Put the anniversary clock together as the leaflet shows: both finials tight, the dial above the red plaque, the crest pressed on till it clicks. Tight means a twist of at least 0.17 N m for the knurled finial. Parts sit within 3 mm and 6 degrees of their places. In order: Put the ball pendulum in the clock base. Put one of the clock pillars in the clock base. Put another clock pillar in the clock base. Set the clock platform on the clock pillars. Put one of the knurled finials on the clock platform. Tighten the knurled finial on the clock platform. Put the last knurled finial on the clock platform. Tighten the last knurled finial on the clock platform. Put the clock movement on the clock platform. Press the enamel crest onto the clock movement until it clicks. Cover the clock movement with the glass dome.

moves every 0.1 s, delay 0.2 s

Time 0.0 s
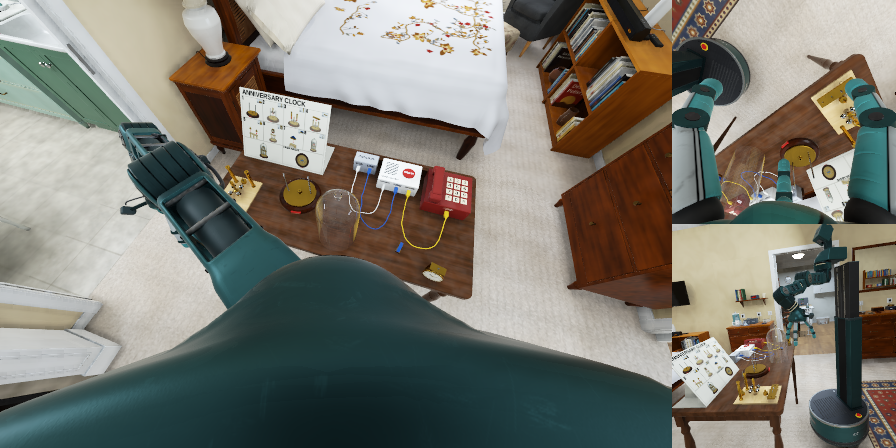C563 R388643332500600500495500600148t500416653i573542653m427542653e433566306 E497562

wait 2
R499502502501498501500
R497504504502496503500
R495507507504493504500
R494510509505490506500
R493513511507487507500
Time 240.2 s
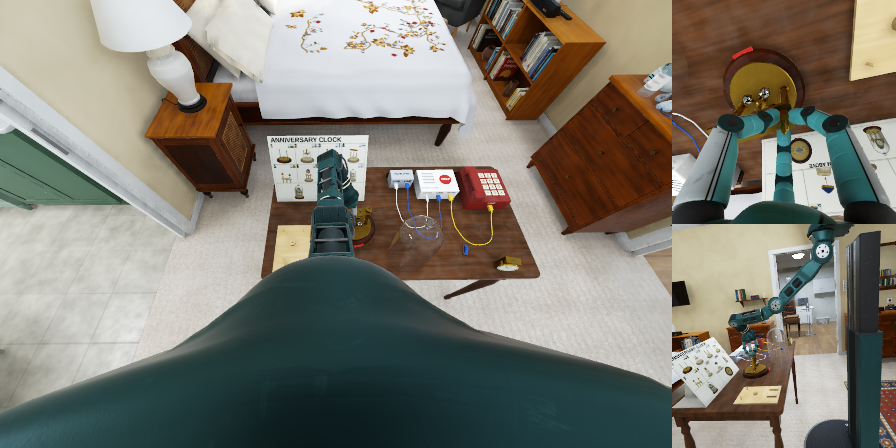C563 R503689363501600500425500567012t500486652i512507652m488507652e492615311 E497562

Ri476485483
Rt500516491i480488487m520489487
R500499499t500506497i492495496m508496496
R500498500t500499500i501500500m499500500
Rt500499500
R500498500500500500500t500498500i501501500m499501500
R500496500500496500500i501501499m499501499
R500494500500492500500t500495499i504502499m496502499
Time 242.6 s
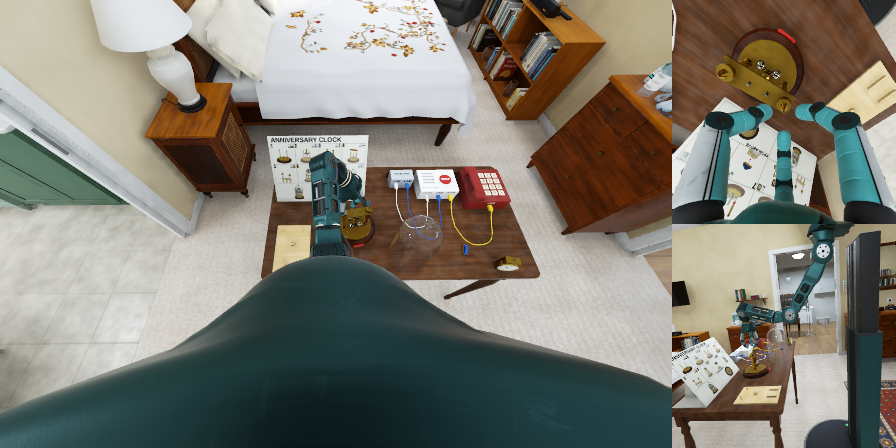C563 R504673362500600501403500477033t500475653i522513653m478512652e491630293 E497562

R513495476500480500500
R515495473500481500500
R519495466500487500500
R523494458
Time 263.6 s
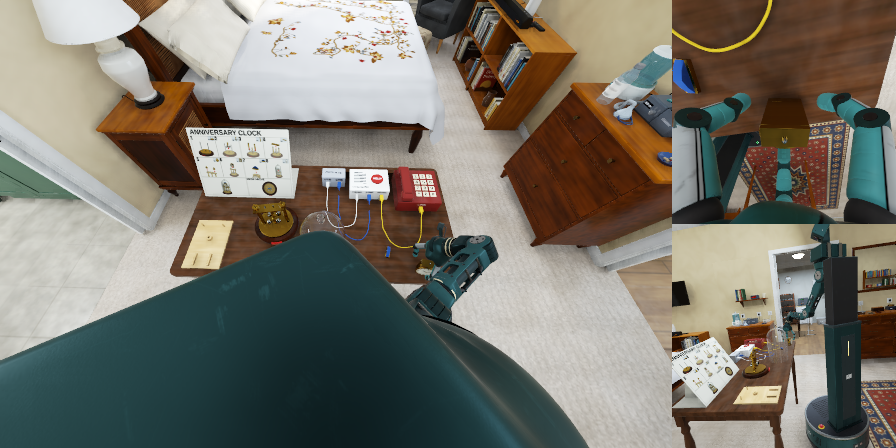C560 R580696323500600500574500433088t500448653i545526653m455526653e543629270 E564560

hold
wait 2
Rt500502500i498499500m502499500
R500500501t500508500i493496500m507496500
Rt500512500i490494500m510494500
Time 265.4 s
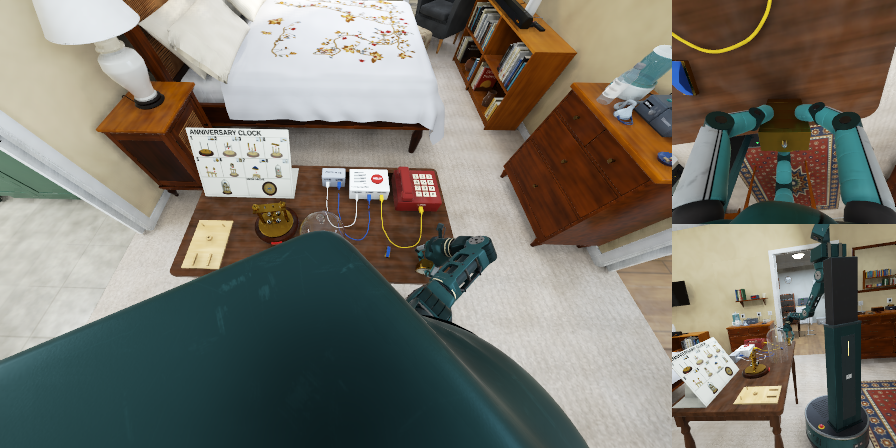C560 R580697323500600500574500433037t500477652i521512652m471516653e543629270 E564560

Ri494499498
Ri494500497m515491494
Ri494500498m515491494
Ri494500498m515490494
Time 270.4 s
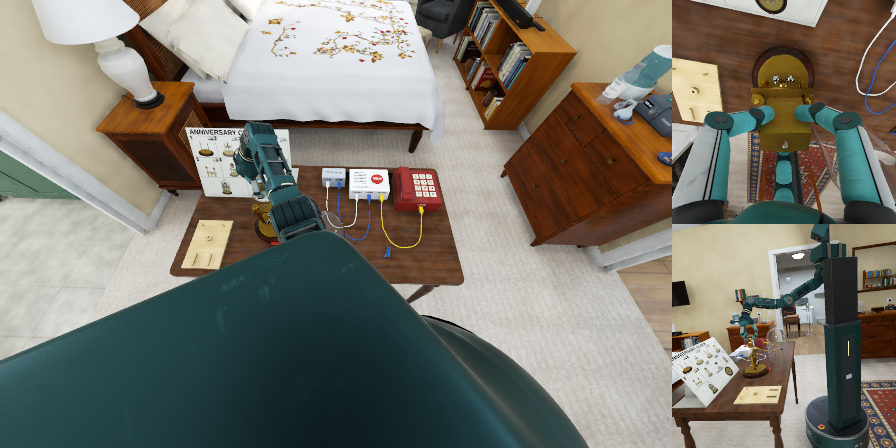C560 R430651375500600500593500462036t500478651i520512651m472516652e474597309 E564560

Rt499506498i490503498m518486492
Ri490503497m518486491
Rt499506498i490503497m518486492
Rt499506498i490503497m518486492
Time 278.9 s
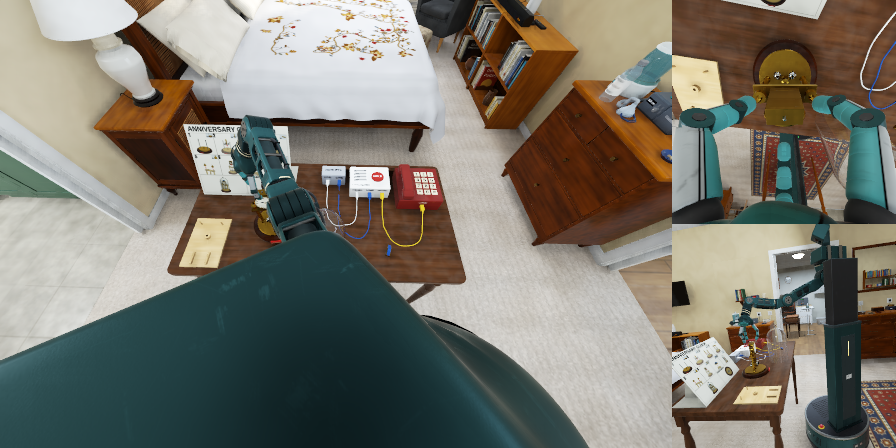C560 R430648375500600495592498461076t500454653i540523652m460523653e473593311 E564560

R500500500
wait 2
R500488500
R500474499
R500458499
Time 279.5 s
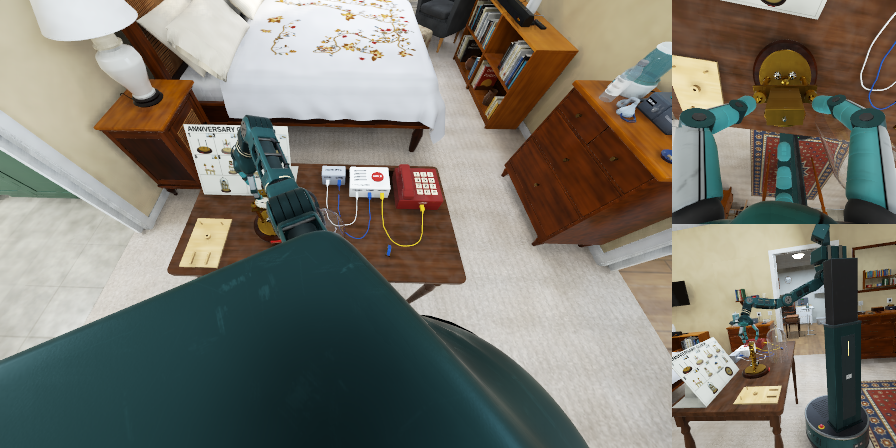C560 R430648375500600496592498461076t500454653i540523652m460523653e473592311 E564560

R501451497
R501450499
R501457500
R501470502
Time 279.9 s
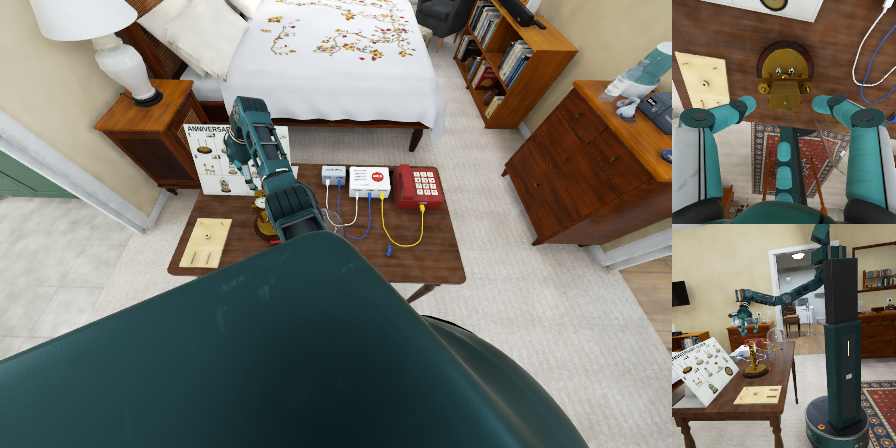C560 R430633375500600496592499461076t500454653i540523652m460523653e473590312 E564560

R501482501
R500490501
R500494500
hold
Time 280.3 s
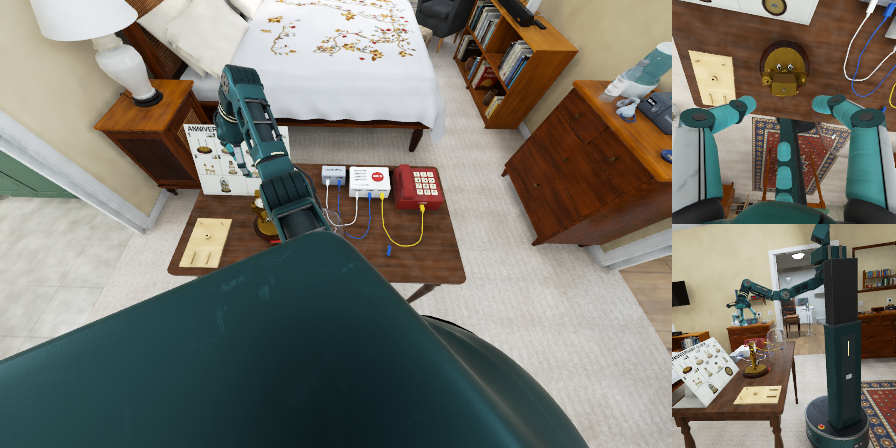C560 R430620375500600496592498460076t500454653i540523652m460523653e472583314 E564560

hold
hold
hold
R504502502500500499500
R511505505501500498500
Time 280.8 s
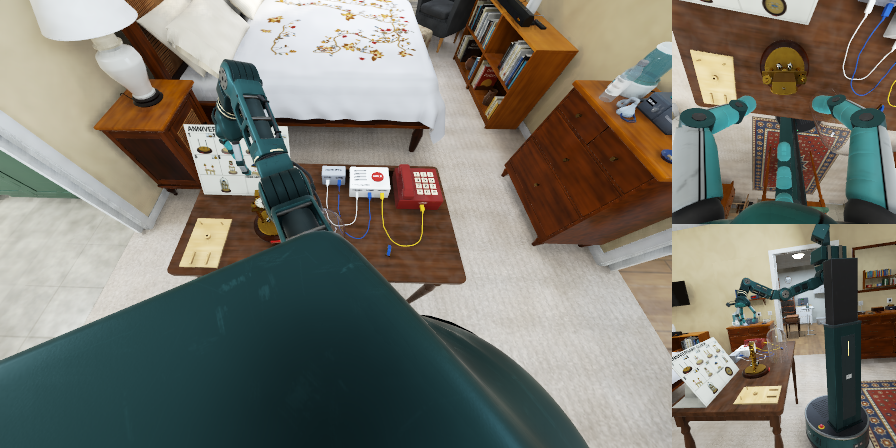C560 R430618375500600496592498460076t500454653i540523652m460523653e472582314 E564560

R520508510502500498500
R529512514503499498500
R538516518504499497500
R547520520504499495500
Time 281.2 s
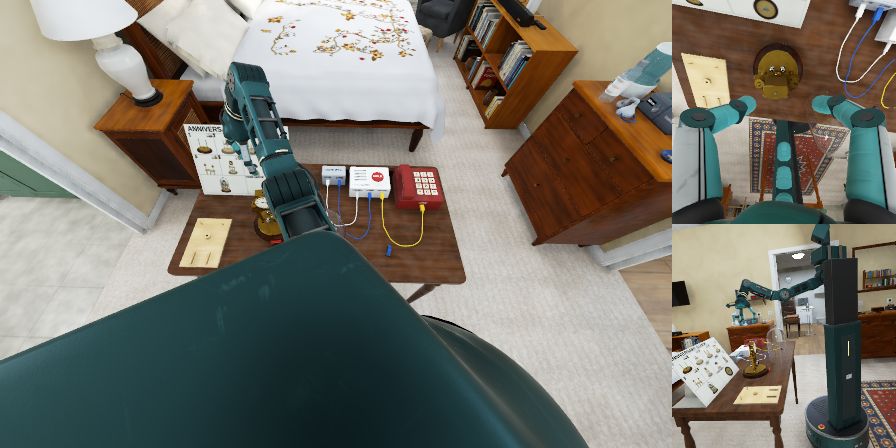C560 R436621378502600497592497461076t500454653i540523652m460523653e474583315 E564560

R556523521504499494500
R565525521505499494500
R573528520506498493500
R582531518506498492500
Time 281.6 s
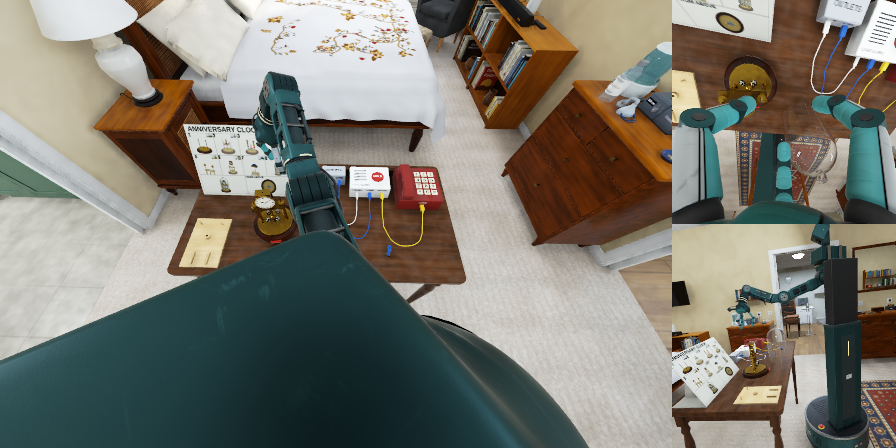C560 R456629386509600503592493462076t500454653i540523652m460523653e483587317 E564560

R590533514505498491500
R596535508505497491500
R601537502505497490500
R606539494504496490500
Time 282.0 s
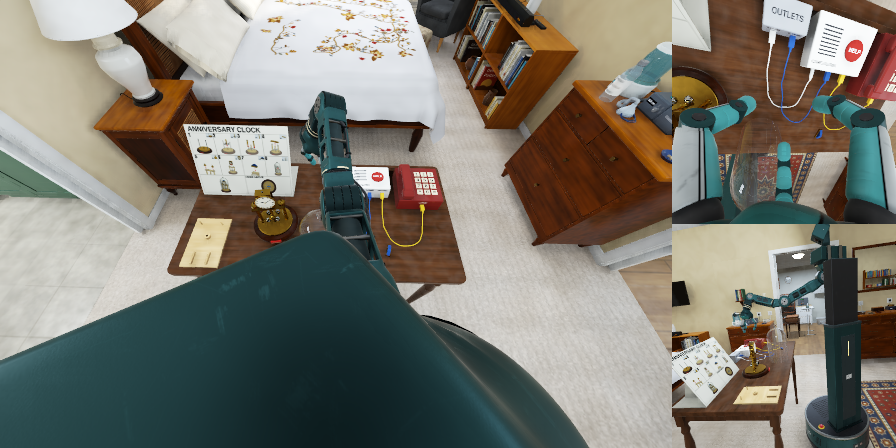C560 R491642393520597511592485464076t500454653i540523652m460523653e498595316 E564560

R609540485503496489500
R610541475503495489500
R607541466504493489500
R597538461505491490500
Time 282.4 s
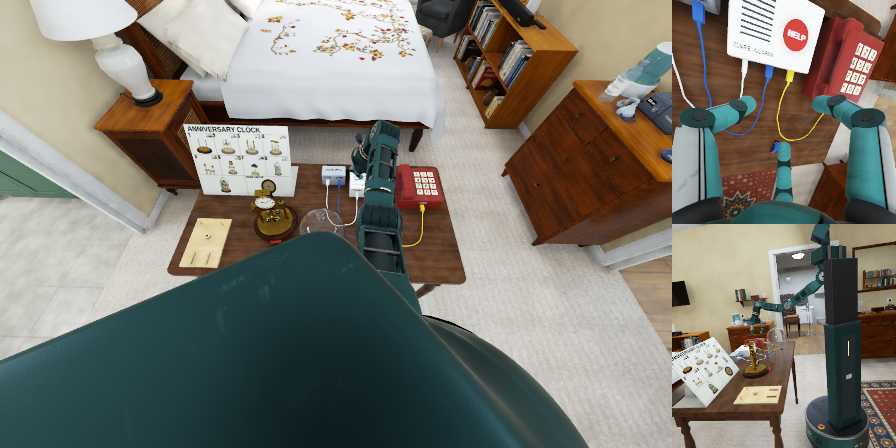C560 R535658390533593518591474468076t500454653i540523652m460523653e517604311 E564560

R585535458505488490500
R575532456506486490500
R567531451506486490500
R557527451506484489500
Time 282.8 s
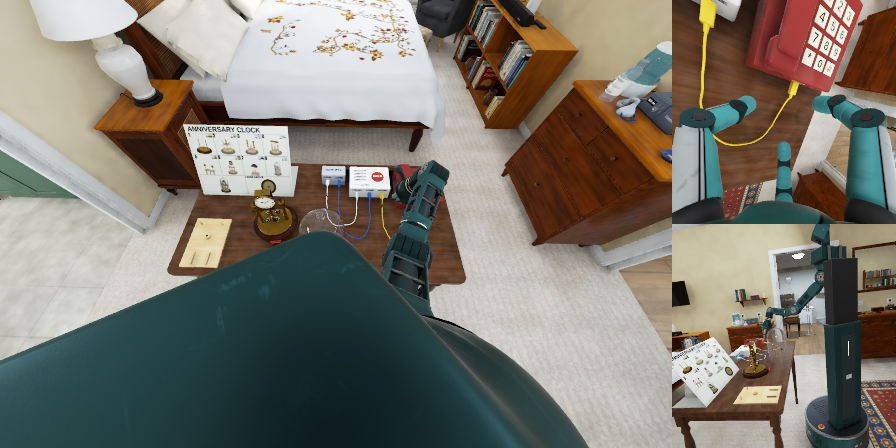C560 R573673374541586529591464479076t500454653i540523652m460523653e533615297 E564560

R541518462503479485500
R521507480499471480500
R504499496495465476500
R494497503492461475500
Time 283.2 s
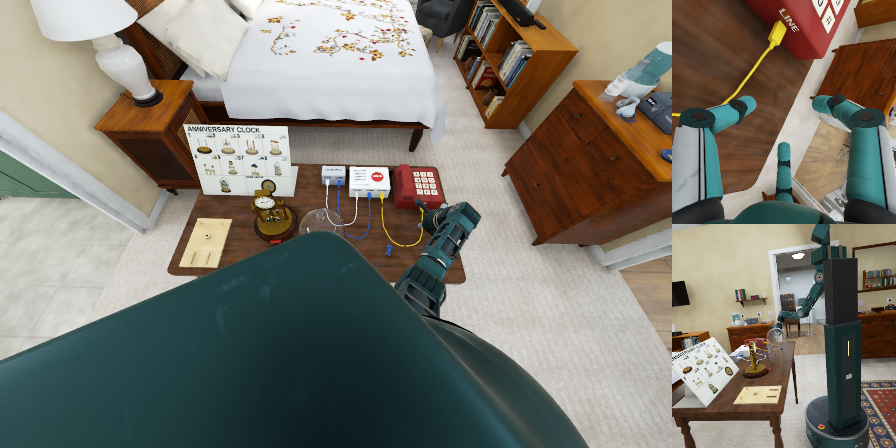C560 R594682358546576546586449500076t500454653i540523652m460523653e540625281 E564560

R490498504490461477500
R488499501488461479500
R486501498487462481500
R484503493485462483500
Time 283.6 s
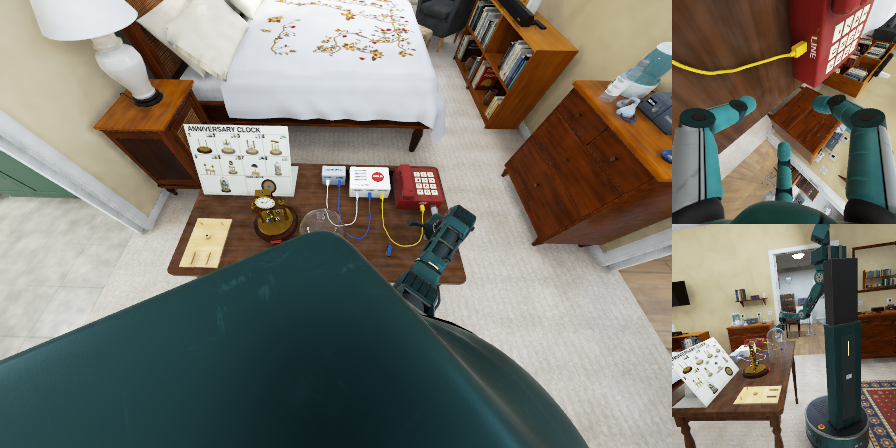C560 R592681358540568562552428546076t500454653i540523652m460523653e538628278 E564560

R484504490484464485500
R485505487484466487500
R486505484483467489500
R487505481482469490500
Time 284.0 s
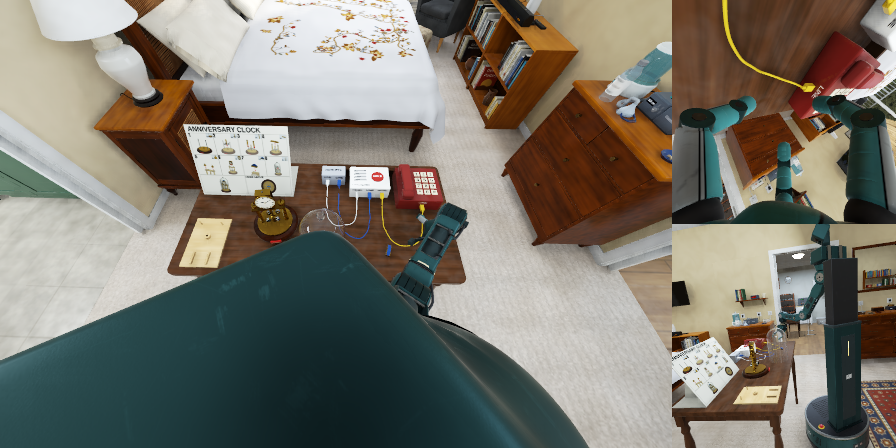C560 R585683355522574564502434575076t500454653i540523652m460523653e535629278 E564560

R488505479482471491500
R490504477482474493500
R492503476482476494500
R493501476482478495500
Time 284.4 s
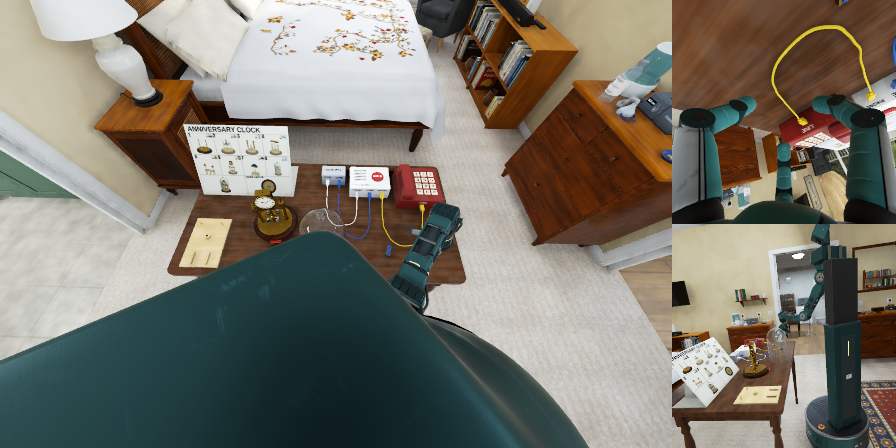C560 R580685347508586550460457581076t500454653i540523652m460523653e532631277 E564560

R494501476483480496500
R496499477484482497500
R497499478485484498500
R498498480486486498500
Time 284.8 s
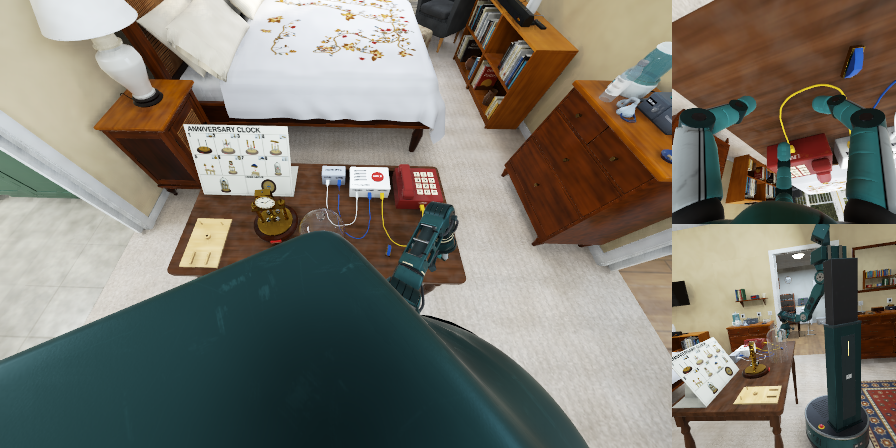C560 R577686336502596529434479572076t500454653i540523652m460523653e530632277 E564560

R498497482487489499500
R498497485489491499500
R499497487491492499500
R499498489493494500500
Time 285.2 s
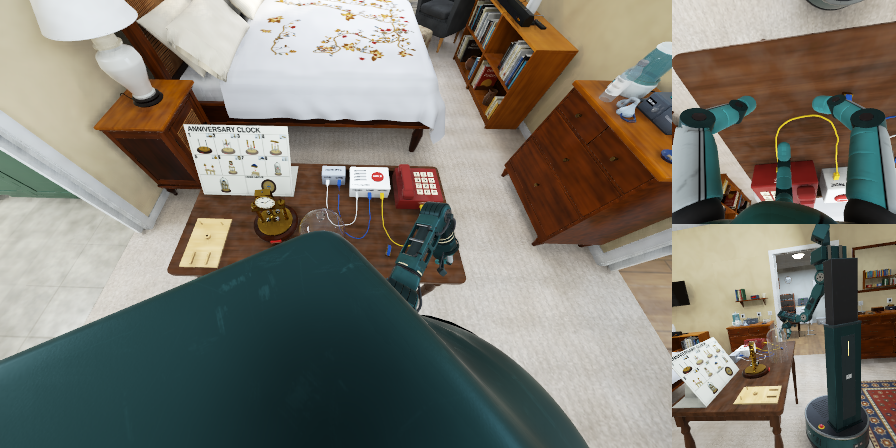C560 R576685327500600510421494561076t500454653i540523652m460523653e528632276 E564560

R500497492495496500500
R500498496497497500500
R500499498
hold
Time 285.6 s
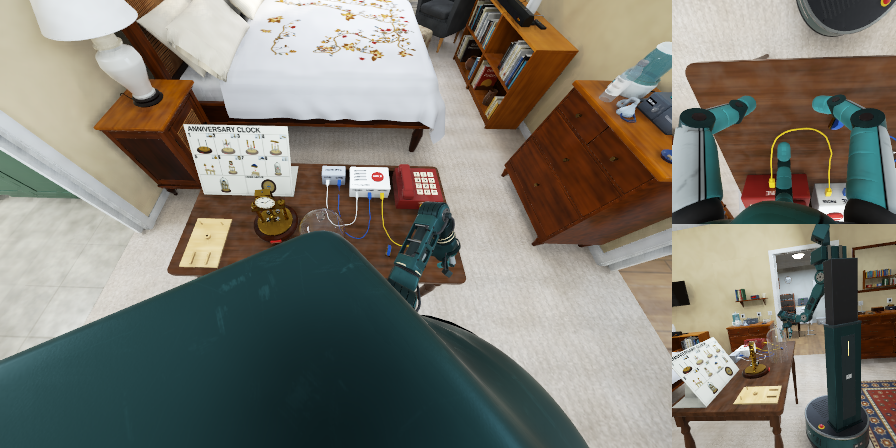C560 R576684323500600501416499555076t500454653i540523652m460523653e528633276 E564560

hold
R498501501
R491502505500498500500
R481503510500494500500
R471505516500490500500
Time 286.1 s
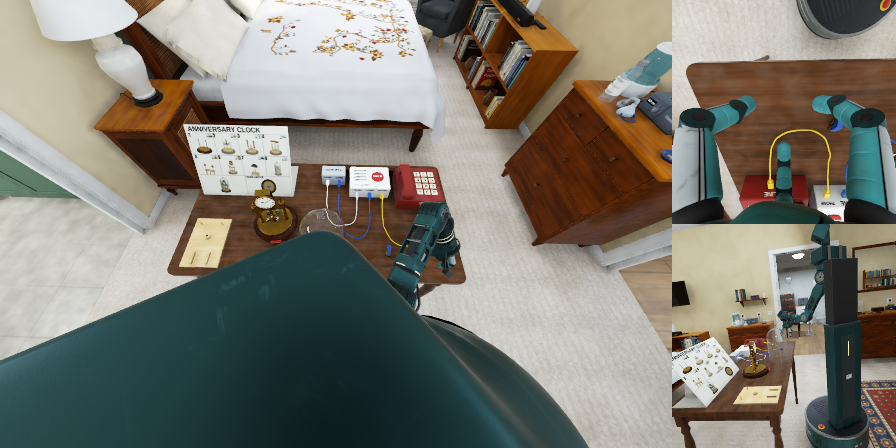C560 R575684323500600500416500554076t500454653i540523652m460523653e528633276 E564560

R464506521500488500500
R459507524500487500500
R459507524500487500500
R464506522500489500500
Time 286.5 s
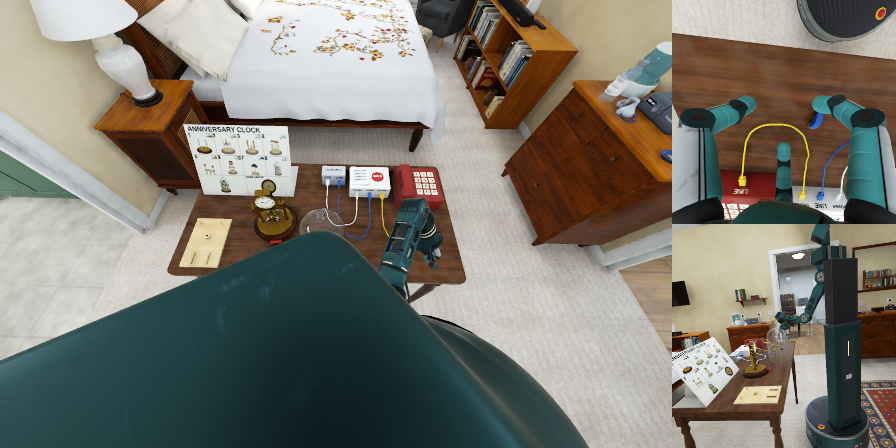C560 R563686330500600500409500542076t500454653i540523652m460523653e523634277 E564560

R472504519500492500500
R481503513501495501500
R488502508501496501500
R494501503
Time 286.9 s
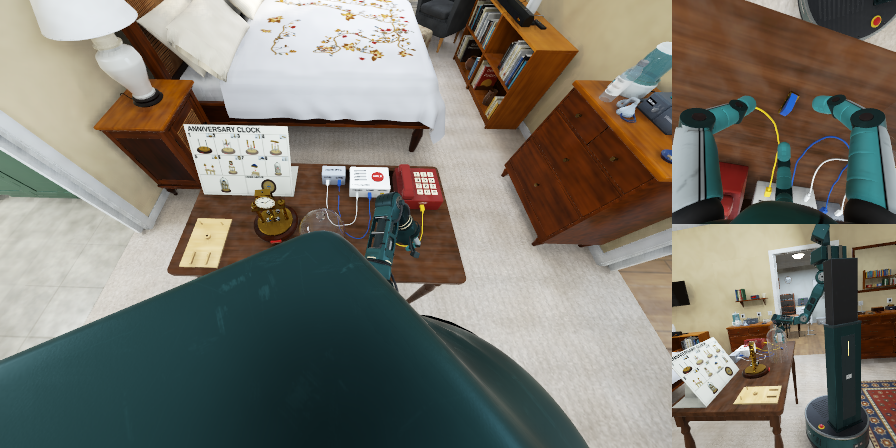C560 R550688339501600500404501528076t500454653i540523652m460523653e517633279 E564560

R497500501
hold
hold
hold
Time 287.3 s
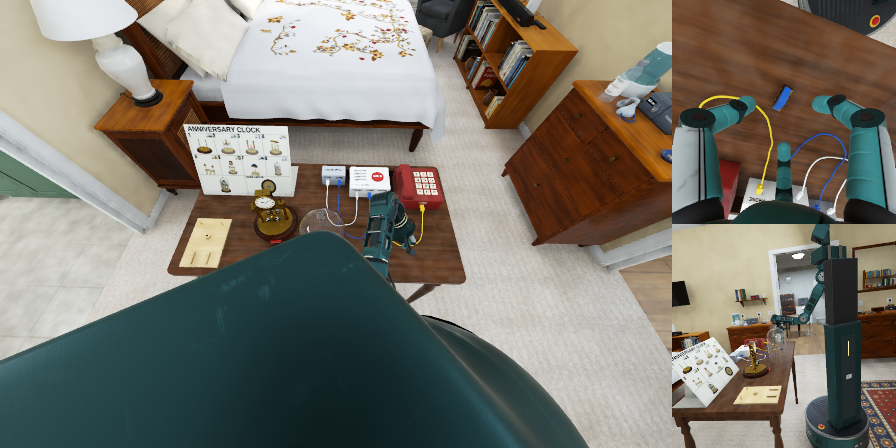C560 R547689340500600500403500526076t500454653i540523652m460523653e515633280 E564560

R500511501t500505500i495497500m504497500
R499522501499500500500i491495500
R498529501t500505500i496498500m505497500
R499528502t500505500i496498500m505497500
R499522502t500505500i497498500m505497500
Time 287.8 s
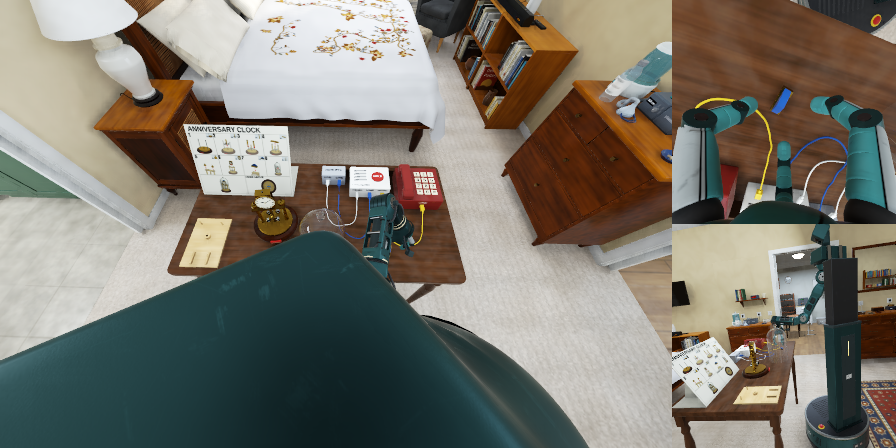C560 R547693340500600500403500526069t500458653i536521652m462522653e515633281 E564560

R499513501t500503499i496498499m504498499
R500507500t500507498i490494498m509495498
R501504500t500501500i499500500m501500500
hold
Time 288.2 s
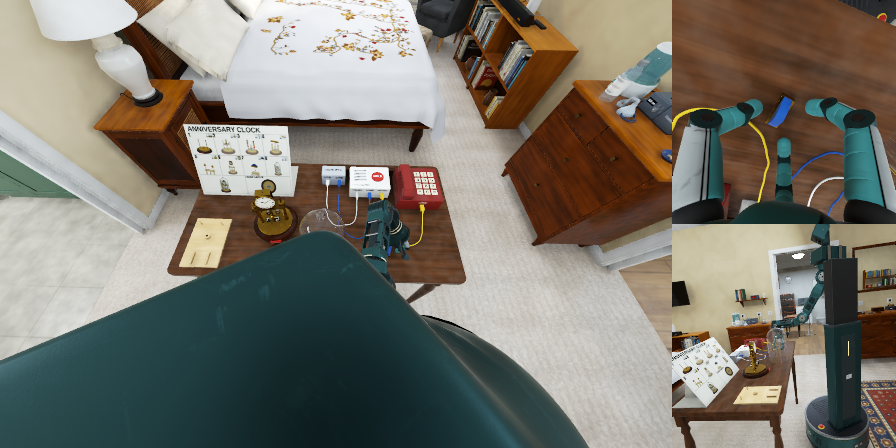C560 R546702341500600499403500526058t500463653i532518652m468519653e515632282 E564560

hold
hold
hold
Rt500503500i498499500m503499500
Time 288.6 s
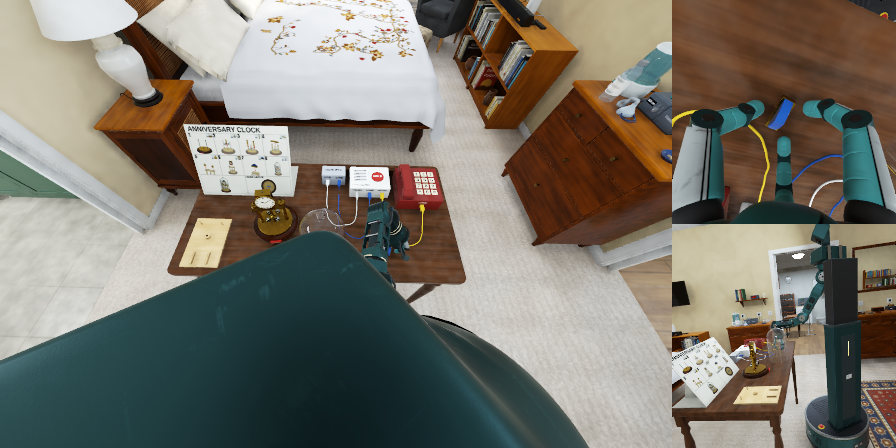C560 R546703341500600499403500526055t500464652i531518652m469518652e516632283 E564560

R500501500t500508500i493496500m507496500
Rt500512500i490494500m510494500
Rt500512500i490494500m511494500
R500500500t500512500i490494500m511494500
Rt500512500i490494500m511494500
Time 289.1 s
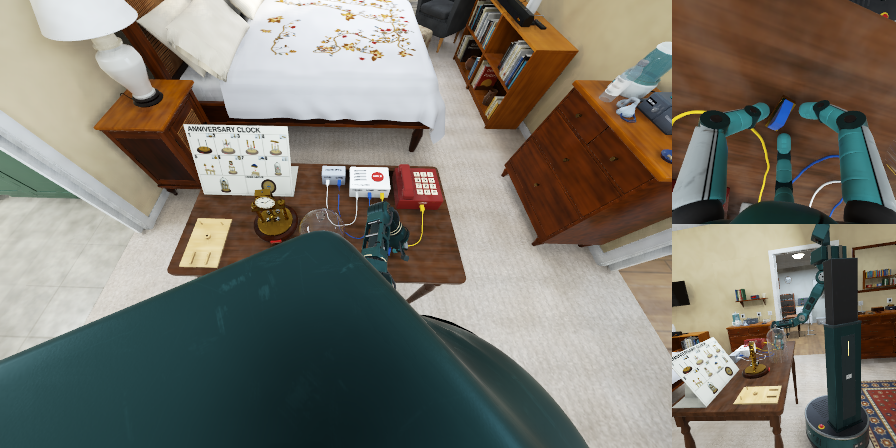C560 R546703341500600499403500526038t500473653i524514652m476514653e516632283 E564560

Rt500508500i490494500m510494500
Rt500502498i497499498m504498497
Rt500504496i495497496m506497495
hold
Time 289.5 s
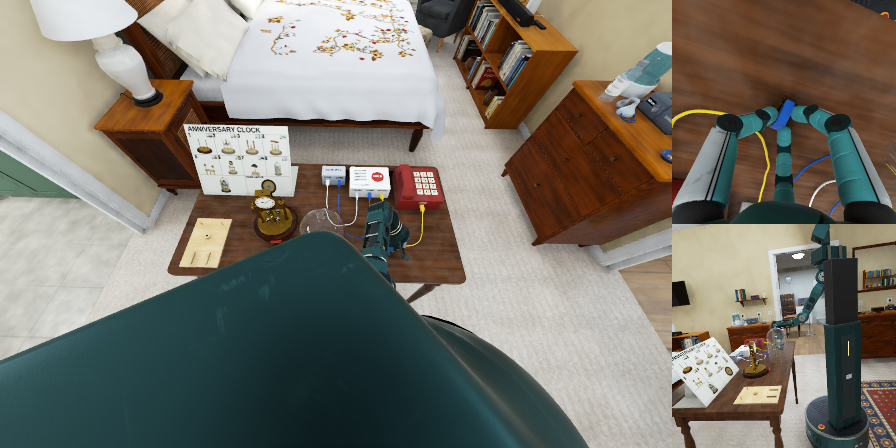C560 R547703341500600500403500526019t500482654i516509654m485509654e516632283 E564560

Rt500510497i493496498m507496498
Ri494496498
Rt500510497i492495497m509495497
Rt500511496i491495495m510494495
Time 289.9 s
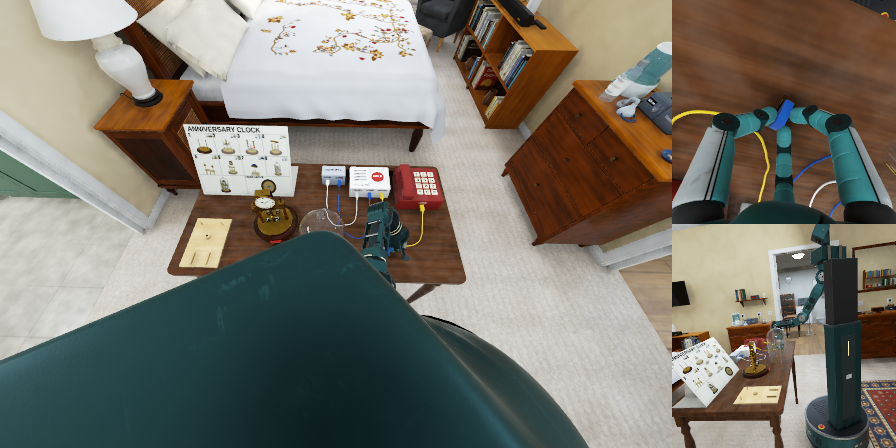C560 R546703341500600499403500526017t500482653i514508652m487508652e516632283 E564560

R500494500t500512495i490494494m511494494
R499481500t500513495i489494494m512493494
R497466505500499500500
R493454513500496500500t500515494i488493494m513493493
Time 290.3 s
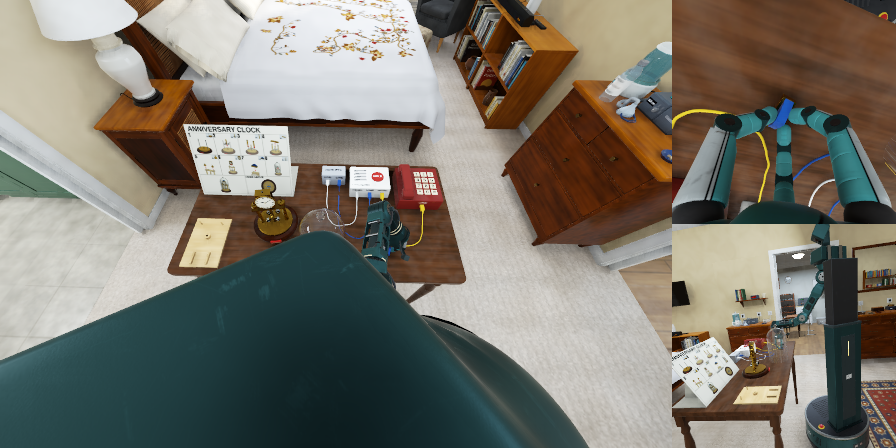C560 R546702341500600500403500526015t500482653i513507652m488507652e516632282 E564560

R487452523500490500500t500515493i491495495m512493492
R482459531500485500500
R478465536500481500500i493496497m511493493
R475466539500480500500
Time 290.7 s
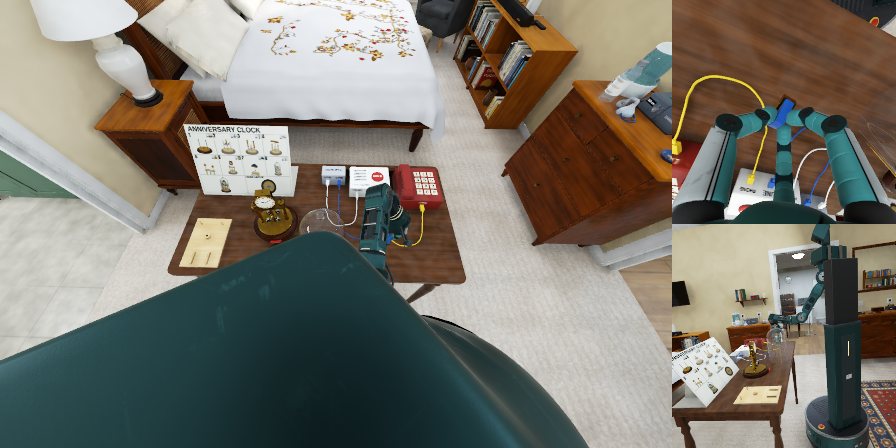C560 R543684348500600500401500517012t500482654i510506650m489506652e514631285 E564560

R473466539500480500500i494496497m511492493
R471466539500480500500i494495497m511492493
R469468536500480500500i494495496m510492493
R466470532501480500500i494495496m510492493
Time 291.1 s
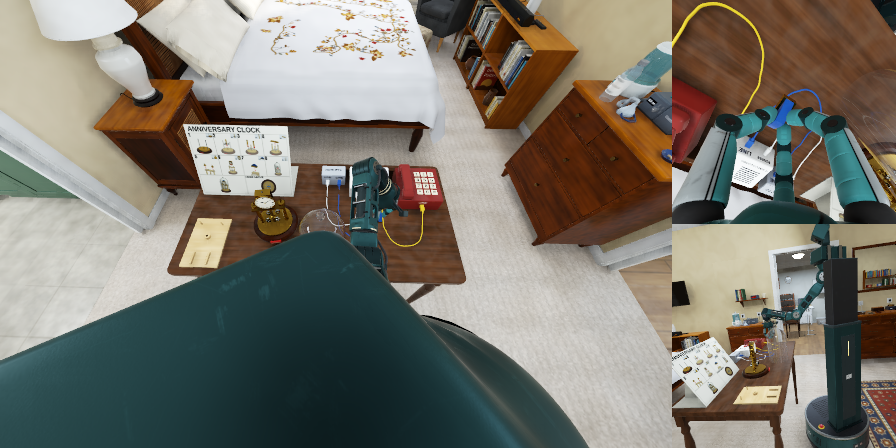C560 R532670363500600500401500489011t500482654i510506651m489506652e511624295 E564560

R464473526501480501500i494495496m510491493
R461475521500479501500i495495497m510491493
R459479515500479500500i495495497m510491493
R457483510501480500500t500516492i495495497m510491493
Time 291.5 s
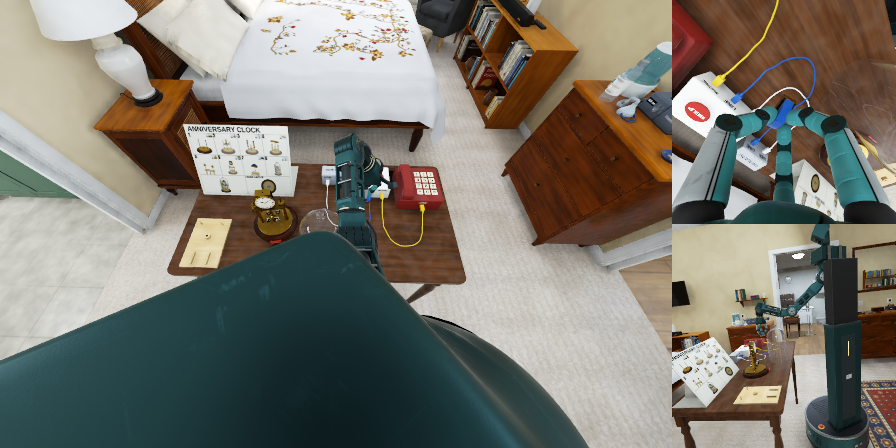C560 R518658375500600500408500461011t500482654i510506651m489506652e505615303 E564560

R457486506501480500500i495495497m509490493
R457487503500480501500i495495497m509490493
R455489499500479501500i496494497m509490493
R453490496500480500500i496494497m509490493
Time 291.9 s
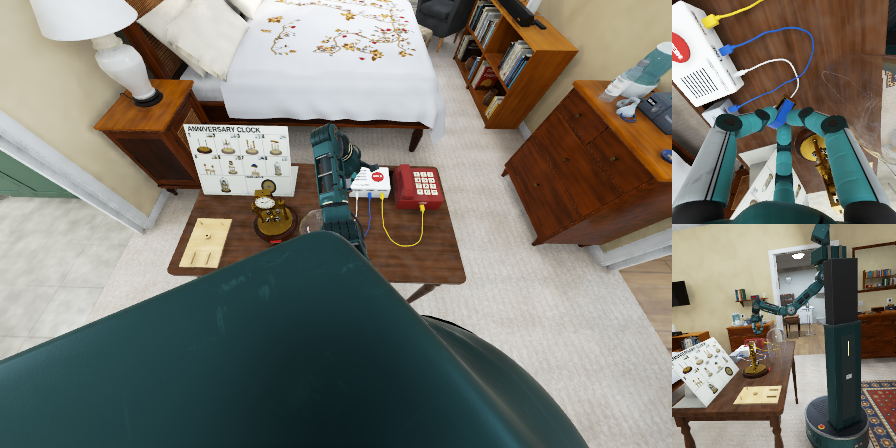C560 R501652379501600500423501436011t500482653i510506651m489506652e497612305 E564560

R451491494500480500500i496494497m509490493
R450491494500480500500i496494497m509489493
R449492494500479501500i497494497m509489493
R449494493500479501500i497495498m509489493
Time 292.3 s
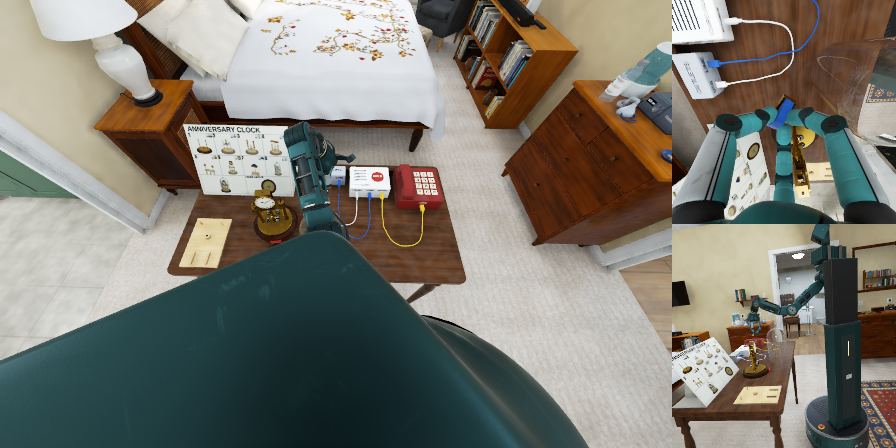C560 R481648378501600500445500417011t500482653i510506651m489506652e489612304 E564560

R449494492500480501500i497495498m509489493
R448493492500480500500i497495498m508489493
R448492492500480500500i497494498m508489493
R449493491500480500500t500517492i497494498m508489493
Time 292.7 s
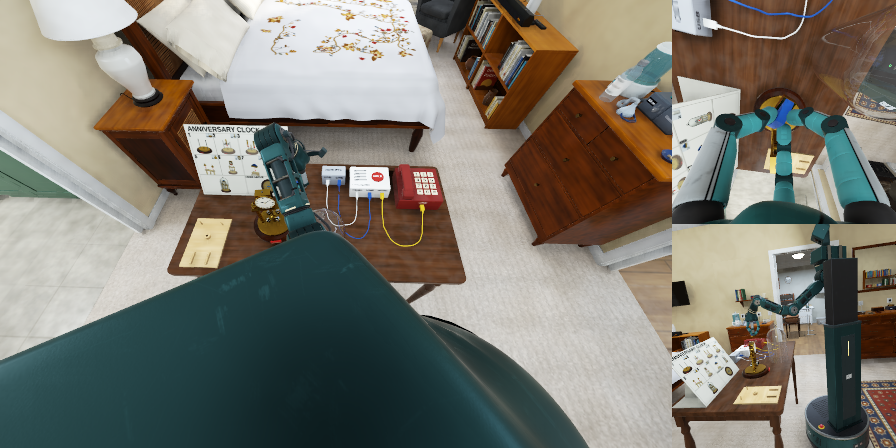C560 R460645375500600500471500404012t500482653i510506651m489506652e480611302 E564560

R451493492500480501500i498494498m508489493
R454493494500482501500i498494498m508489493
R464493496500486501500i498494498m508489493
R476495498500491501500i498495498m508489493
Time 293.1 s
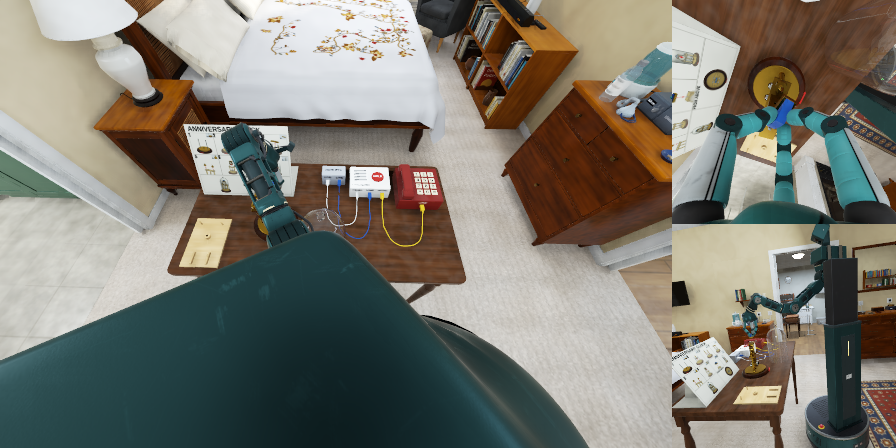C560 R440642372501600500499500400012t500482653i510506651m489506652e471607301 E564560

R488497499500494501500i498495498m508488493
R495498500i499495498m508488493
Ri498495498m508488493
Ri498495498m508488493
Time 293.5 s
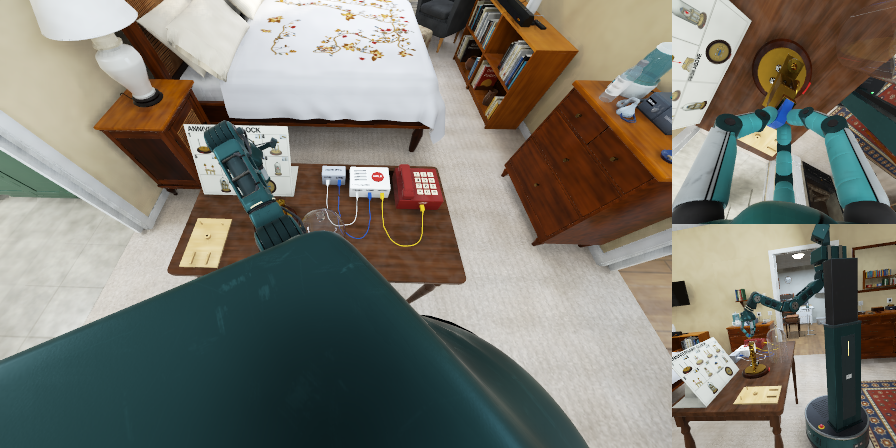C560 R431641371500600500512500401012t500482653i510506651m489506652e467603301 E564560

Ri498495498m508488493
Ri498495498m508488493
R500499500i498495498m508488493
Ri498495498m508488493
Ri498495498m508488493
R500503499499498499500i498495498m508488493
R500508500496495498500i498495498m508488493
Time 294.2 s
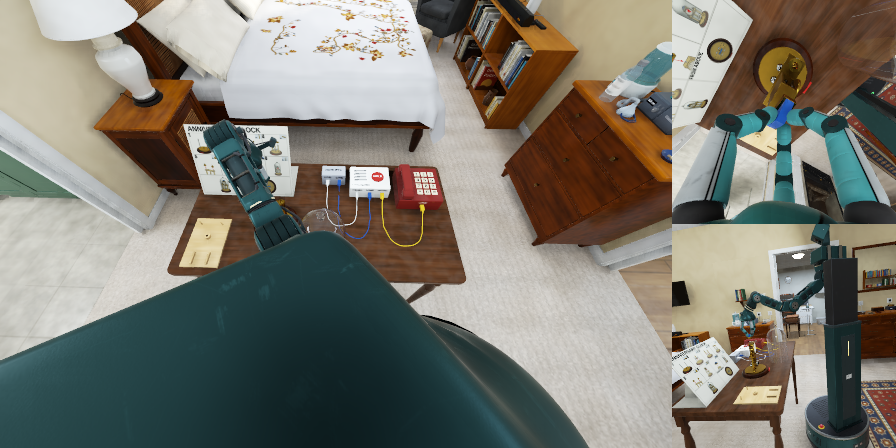C560 R430640371500600500512500401012t500482653i511506651m489506652e466603301 E564560

R500511500495494498500i498494498m508488493
R501510501i498494498m507488493
R501508501499499499500i498494498m507488493
R501505500i498494498m507488493
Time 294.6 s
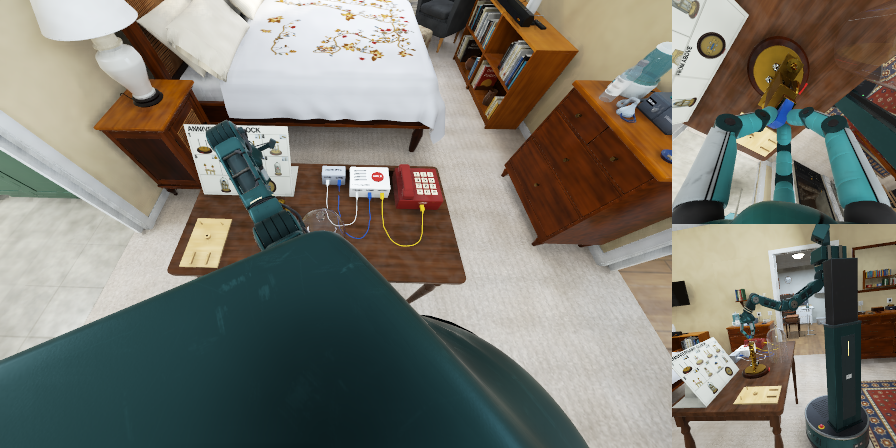C560 R430643371502600495518494402012t500482653i511506651m489506652e466601302 E564560

Ri498494498m507488493
Ri498494498m507488493
R500500500i498494498m507488493
Ri498494499m507488494
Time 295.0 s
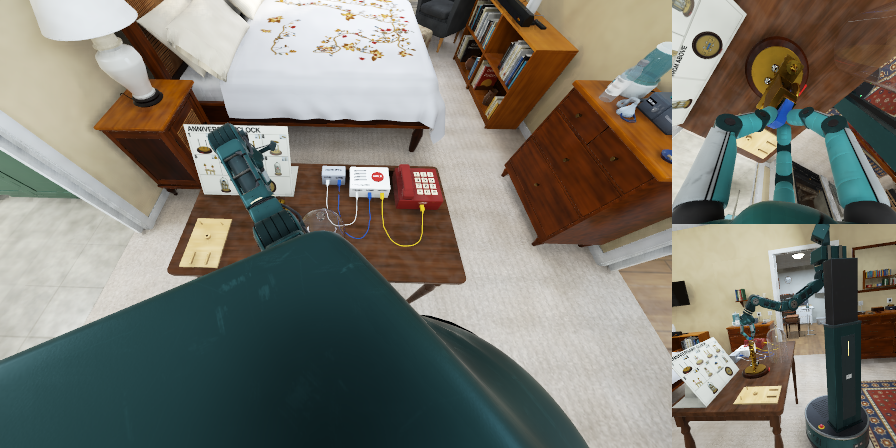C560 R430645371503600494518494402012t500482653i511506651m489506651e466600302 E564560

Ri498494499m507488494
Ri498494498m507488493
Ri498494498m508488494
R500500500i498494498m507488494
R500502501i498494498m507489494
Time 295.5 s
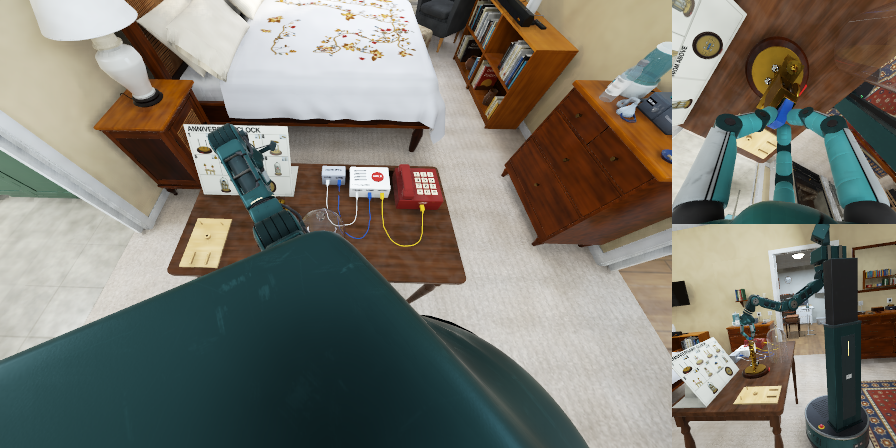C560 R430645371503600494518494402012t500482653i511506652m489506651e466600302 E564560

R501504501i498494498m507489494
R501504500i498494498m507489494
R501504499i498494498m507489494
R501504500i498494498m507489494
